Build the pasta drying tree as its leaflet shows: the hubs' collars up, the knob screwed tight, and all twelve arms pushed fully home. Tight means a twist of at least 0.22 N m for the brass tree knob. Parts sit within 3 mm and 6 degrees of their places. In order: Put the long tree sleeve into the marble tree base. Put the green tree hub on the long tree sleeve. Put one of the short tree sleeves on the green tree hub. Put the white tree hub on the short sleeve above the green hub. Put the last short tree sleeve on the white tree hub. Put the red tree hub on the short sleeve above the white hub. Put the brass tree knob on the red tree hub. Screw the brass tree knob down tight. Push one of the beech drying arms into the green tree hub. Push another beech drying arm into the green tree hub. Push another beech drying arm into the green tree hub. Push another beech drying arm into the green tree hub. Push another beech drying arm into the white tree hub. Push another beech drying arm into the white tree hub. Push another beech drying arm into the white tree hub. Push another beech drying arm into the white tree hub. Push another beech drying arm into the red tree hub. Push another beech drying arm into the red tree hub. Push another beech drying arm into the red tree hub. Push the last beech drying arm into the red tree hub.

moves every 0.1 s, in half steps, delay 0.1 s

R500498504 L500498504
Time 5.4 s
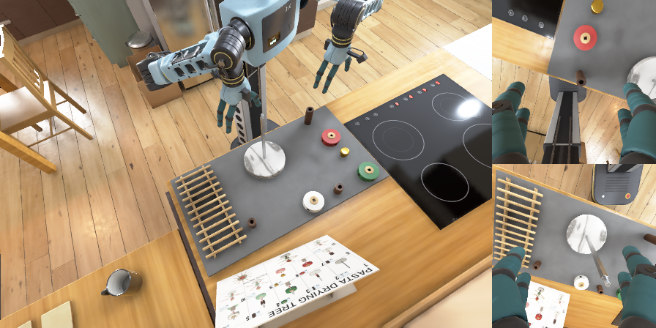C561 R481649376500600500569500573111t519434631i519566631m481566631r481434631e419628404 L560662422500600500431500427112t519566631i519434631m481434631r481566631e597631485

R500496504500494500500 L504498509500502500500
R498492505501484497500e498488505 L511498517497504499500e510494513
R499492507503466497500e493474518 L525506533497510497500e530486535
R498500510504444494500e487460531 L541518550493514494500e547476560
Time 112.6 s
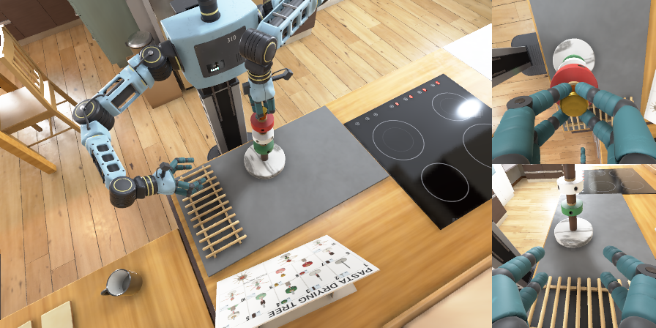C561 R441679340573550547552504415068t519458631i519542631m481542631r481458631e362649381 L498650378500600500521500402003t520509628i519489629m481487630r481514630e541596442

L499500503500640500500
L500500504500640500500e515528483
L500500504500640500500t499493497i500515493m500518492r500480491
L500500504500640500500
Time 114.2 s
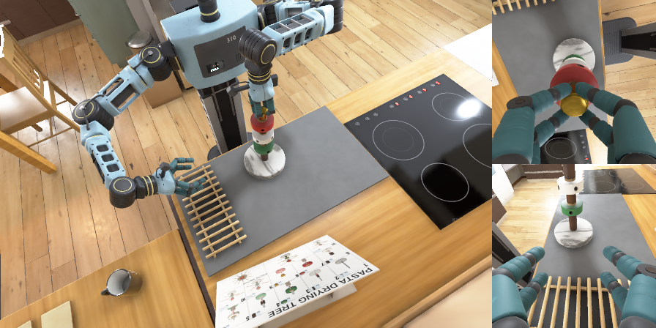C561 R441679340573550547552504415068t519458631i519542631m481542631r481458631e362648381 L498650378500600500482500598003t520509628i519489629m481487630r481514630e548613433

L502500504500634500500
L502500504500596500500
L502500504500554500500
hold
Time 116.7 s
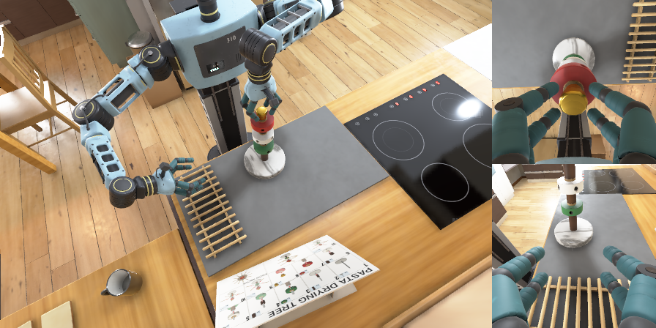C561 R441679340573550547552504415068t519458631i519542631m481542631r481458631e362649381 L498650378500600500420500440034t519525631i519475631m481475631r481525631e545604438

L502500504500354500500
L502500504500354500500
L502498504500354500500e478470516
L502498504500356500500
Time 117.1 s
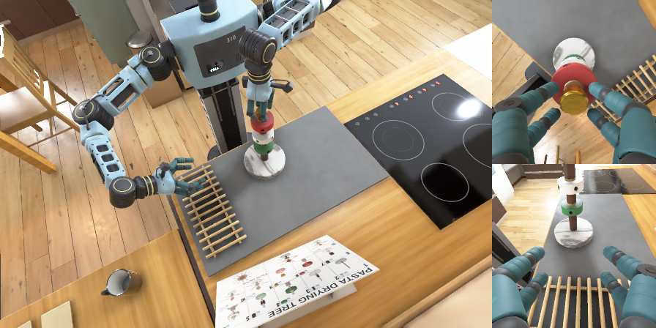C561 R441679340573550547552504415068t519458631i519542631m481542631r481458631e362648381 L498650378500600500490500401034t519525631i519475631m481475631r481525631e543599441

L502498504500356500500
L502498504500354500500
L502498504500354500500
L502498504500354500500e465468515
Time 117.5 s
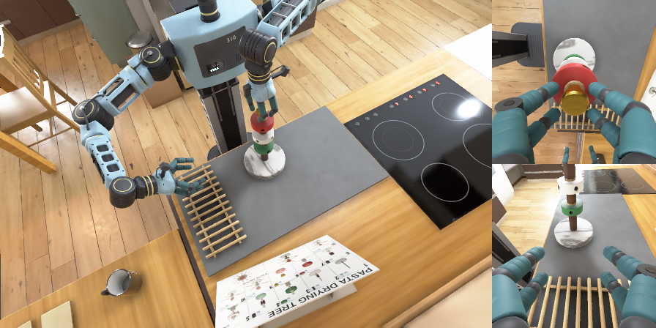C561 R441679340573550547552504415068t519458631i519542631m481542631r481458631e362649381 L498650378500600500558500418034t519525631i519475631m481475631r481525631e540595443

L500498504500354500500
L500498504500354500500
L502498504500354500500
L501498502500360500500
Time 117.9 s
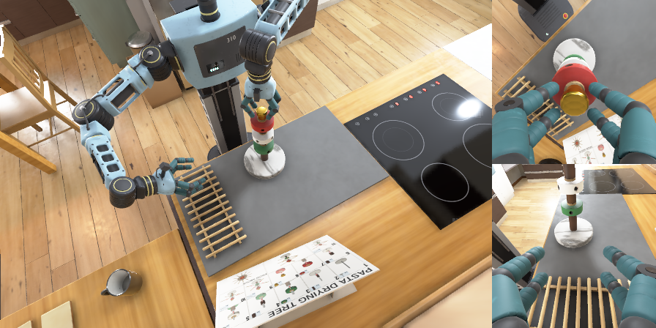C561 R441679340573550547552504415068t519458631i519542631m481542631r481458631e362648381 L498650378500600500599500487034t519525631i519475631m481475631r481525631e535590446

L503498501500388500500
L501500502499420498500t500494500i500507500m500505500r500494500
L502500504500456500500t500488500i500512500m500511500r500488500
L502502506m500511500
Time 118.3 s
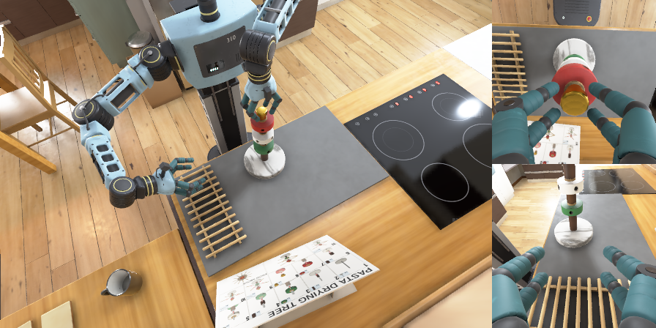C561 R441679340573550547552504415068t519458631i519542631m481542631r481458631e362648381 L498650378500600500583500555029t519522631i519477631m481477631r481523631e529586448

Lt500494498i500510497m500509498r500491498
L502500504500498500500t500487494i500522490m500521491r500479491
Lt500480489i500531481m500530482r500469482
Lt500483492i500527485m500527485r500473485
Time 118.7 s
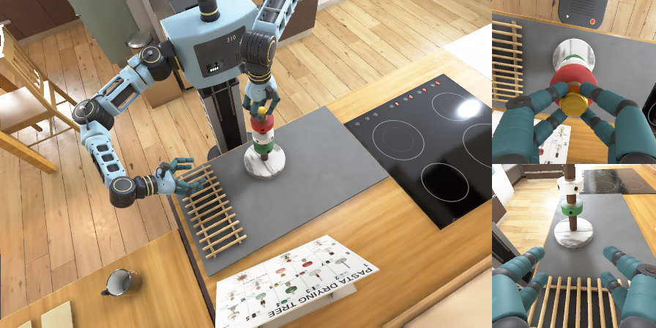C561 R441679340573550547552504415068t519458631i519542631m481542631r481458631e362648381 L498650378500600500580500560011t519513630i519487630m481485630r481514630e529586448

hold
Li500525485
L502498504498524501500i500524486m500524487
L502498504498564501500t499488494m500523487r500475486
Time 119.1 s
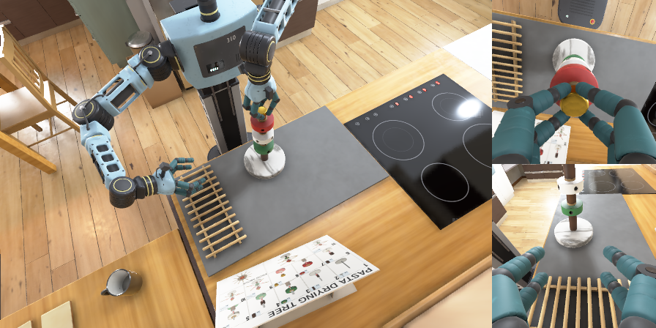C561 R441679340573550547552504415068t519458631i519542631m481542631r481458631e362648381 L498650378500600500580500559004t520509628i519489629m481488629r481513630e529586448

L502498504500604500500i500523487m500523488r500476487
L502498504500626500500t499489495m500522488e530524483
L502498504500634500500
L502498504500636500500i500522488
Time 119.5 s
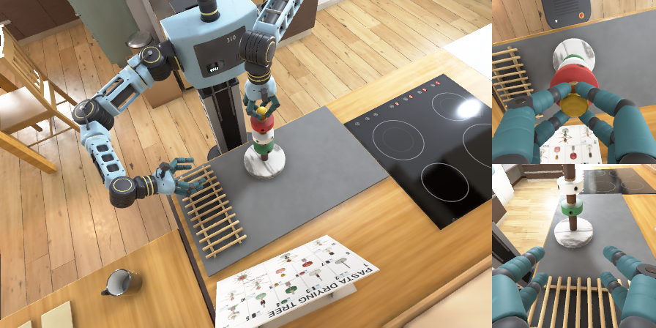C561 R441679340573550547552504415068t519458631i519542631m481542631r481458631e362648381 L498650378500600500598500517004t520509628i519489629m481488629r481513630e533588446

L502498504500638500500
L502498504500638500500t498490495m500521489r500477488
L501498502500638500500
L501498502500638500500e523528482
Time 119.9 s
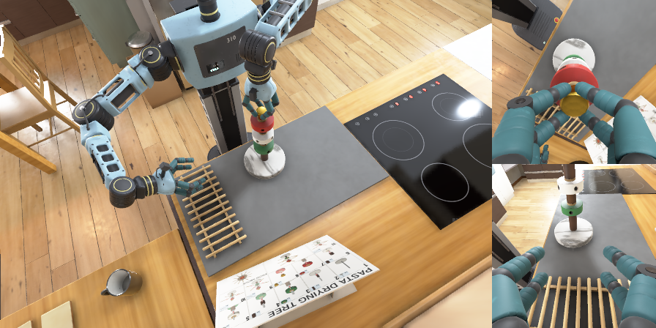C561 R441679340573550547552504415068t519458631i519542631m481542631r481458631e362649381 L498650378500600500583500444004t520509628i519489629m481488629r481513630e538593444

L501498502501638502500
L499498503501638502500
L499500503500638500500
L499500503500638500500
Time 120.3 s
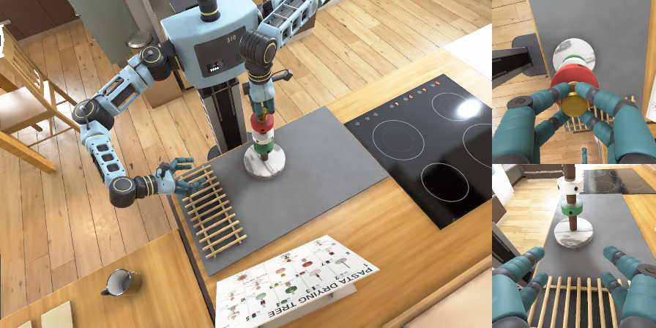C561 R441679340573550547552504415068t519458631i519542631m481542631r481458631e362648381 L498650378500600500519500402004t520509628i519489629m481488629r481513630e542598441

L499498503500638500500t499491496i500521489m500520490r500478489e512526486
L499498503500638500500
L500498504498638501500
L500500504500638500500
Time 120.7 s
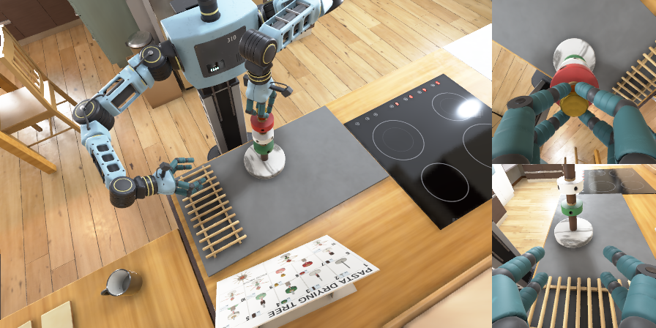C561 R441679340573550547552504415068t519458631i519542631m481542631r481458631e362649381 L498650378500600500437500423004t520509628i519489629m481488629r481513630e545603438

L500500504500638500500
L500500504500638500500e507524486
L500500504500638500500i500520489r500479489
L500500504500638500500
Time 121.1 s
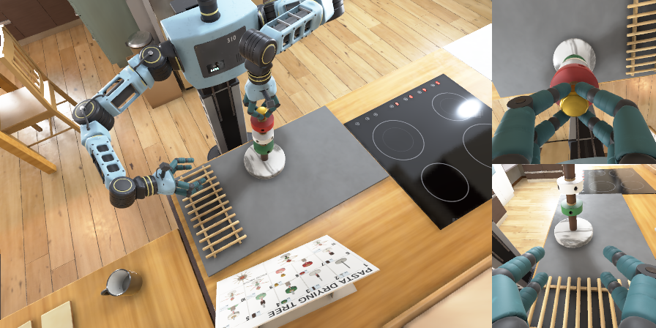C561 R441679340573550547552504415068t519458631i519542631m481542631r481458631e362648381 L498650378500600500402500480003t520509628i519489629m481488629r481513630e547607436

L500500504500638500500
L500500504501638502500
L500500504501638502500
L500500504500638500500e500520489
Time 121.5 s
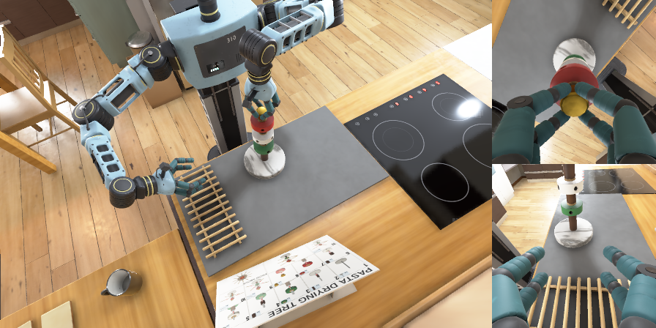C561 R441679340573550547552504415068t519458631i519542631m481542631r481458631e362648381 L498650378500600500422500562003t520508628i519489629m481488629r481513630e548612434

L500500504500638500500
L500500504500638500500
L500500504500638500500
L500500504500638500500
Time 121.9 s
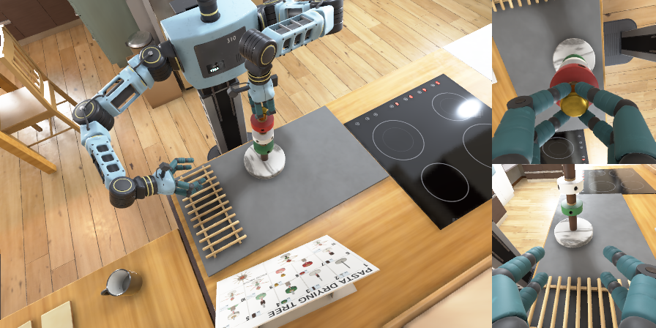C561 R441679340573550547552504415068t519458631i519542631m481542631r481458631e362649381 L498650378500600500478500598003t520508628i519489629m481488629r481513630e548614433

L500500504500614500500
L502500504500574500500
hold
hold
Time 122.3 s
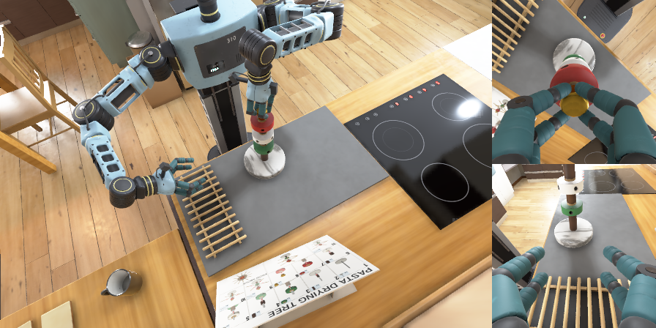C561 R441679340573550547552504415068t519458631i519542631m481542631r481458631e362649381 L498650378500600500543500590003t520508628i519489629m481488629r481513630e548617432

hold
hold
L502498504t499492496i500519490m500518491r500480490
L502496504500492500500t499498499i500512494m500512495r500487494
L502496504500454500500t499508502i500497500m500498500r500501499e497488503
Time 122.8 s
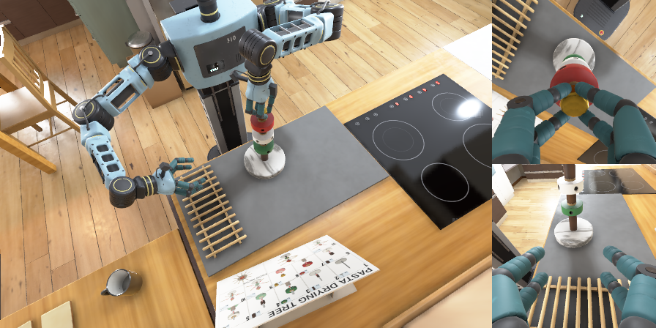C561 R441679340573550547552504415068t519458631i519542631m481542631r481458631e362649381 L498650378500600500547500588003t520508628i519489629m481488629r481513630e548618431

L502496506500410500500t499515503i500487502m500488502r500511501
L502498506500376500500t499516503i500485502m500486502r500512501
L500498506498360501500t499515502i500485502m500486502r500512502
L500500504498354501500t499506501i500493501m500494501r500506501e498478510
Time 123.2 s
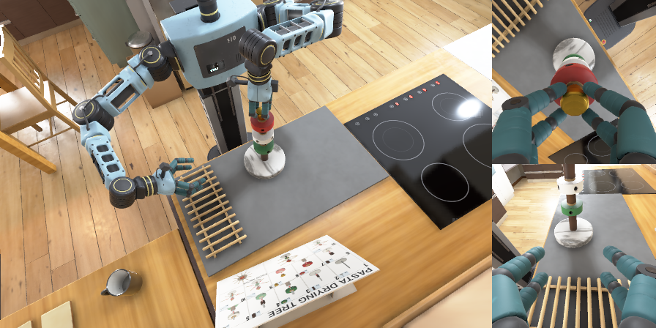C561 R441679340573550547552504415068t519458631i519542631m481542631r481458631e362649381 L498650378500600501511499599024t519521631i519481631m481480630r481520630e548615432

L501498502500352500500t499500500i500498500r500502500
L502498504500352500500m500501500
L502498504500354500500r500499500
L502500504500354500500i500501500e494476511
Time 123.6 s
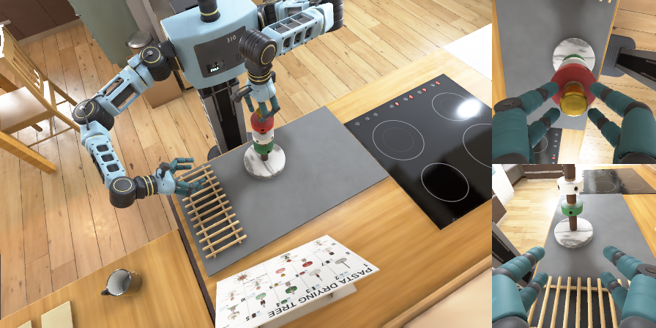C561 R441679340573550547552504415068t519458631i519542631m481542631r481458631e362648381 L498650378500600501434500575036t518526631i519474631m481474631r481526631e548612434

L502498504500354500500
L502498504498352501500
L500498504497352499500
L502500504499354498500e488472514
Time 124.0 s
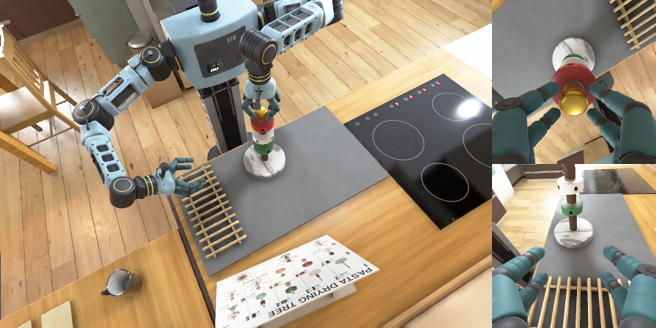C561 R441679340573550547552504415068t519458631i519542631m481542631r481458631e362648381 L498650378500600500400500492034t518525631i519475631m481475631r481525631e547607436

L502500504500354500500
L502498504500354500500
L500498504500352500500
L502498504500352500500e479470513
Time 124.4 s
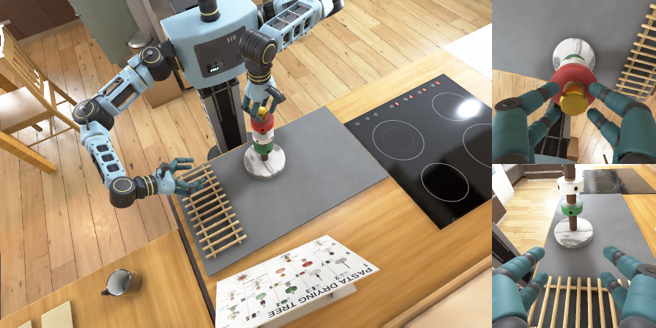C561 R441679340573550547552504415068t519458631i519542631m481542631r481458631e362648381 L498650378500600500431500428034t518525631i519475631m481475631r481525631e545603438

L502498504500354500500
L502498504500354500500
L502498504500354500500
L501498502500352500500
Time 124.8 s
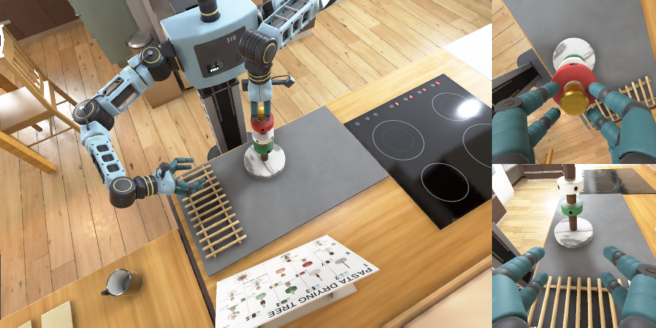C561 R441679340573550547552504415068t519458631i519542631m481542631r481458631e362649381 L498650378500600500507500400034t518525631i519475631m481475631r481525631e543599441

L502498504500352500500e469468515
L502498504500354500500
L502498504500354500500
L502500504500354500500
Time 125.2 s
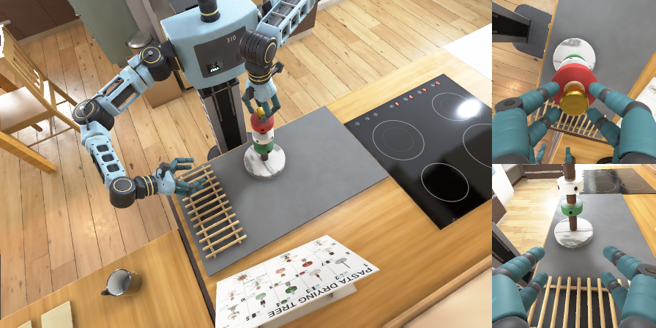C561 R441679340573550547552504415068t519458631i519542631m481542631r481458631e362649381 L498650378500600500578500438034t518525631i519475631m481475631r481525631e539593444

L502500504500352500500
L502498504500352500500
L501498502500358500500e454474515
L502498504500386500500
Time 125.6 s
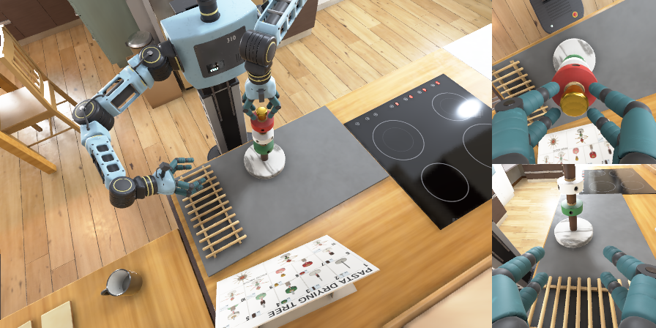C561 R441679340573550547552504415068t519458631i519542631m481542631r481458631e362649381 L498650378500600500596500526034t518525631i519475631m481475631r481525631e532588447

L502498504500420500500t500494500i500506500m500507500r500494500
L502500504500456500500t500496499i500504499m500504499r500496499
Lt500489497i500516495m500516495r500484495
Lt500495500i500505500m500505500r500495500
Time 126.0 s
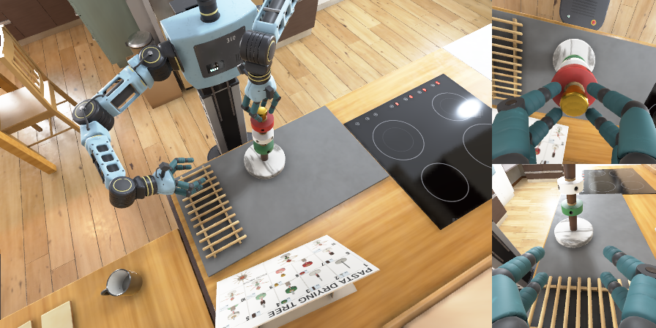C561 R441679340573550547552504415068t519458631i519542631m481542631r481458631e362649381 L498650378500600500577500564027t518521631i519478631m481478631r481522631e528586448

Li500503501
L500500504t500502501i500498501m500498501r500502501
Lt500492496i500514494m500514494r500486494
Lt500484492i500525487m500526487r500475487
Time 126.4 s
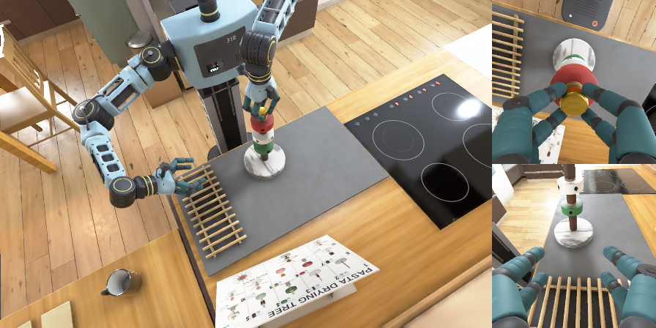C561 R441679340573550547552504415068t519458631i519542631m481542631r481458631e362649381 L498650378500600500575500566015t518516630i519485630m481485630r481516630e528586448

Lt500488495i500519491m500520491r500480491
L502498504500520500500t500489496i500519491m500521490r500478490
L502498504500558500500t500490496i500518491
L502498504500592500500t500489495i500519490m500521489r500478489
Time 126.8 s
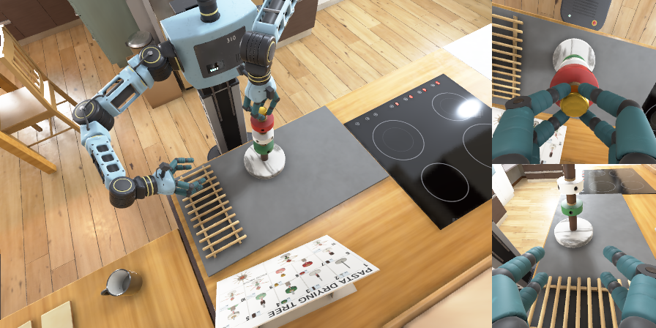C561 R441679340573550547552504415068t519458631i519542631m481542631r481458631e362649381 L498651378500600500578500562007t519512628i519489628m481488629r481514629e528586448

L502498504500612500500t499487495i500522489m500523488r500476488
L502500504500620500500t499485493i500525486m500526485r500472485
L502498504498622501500t499483492i500528484m500529483r500470483
L502500504500622500500t499482491i500529482m500530481r500469481
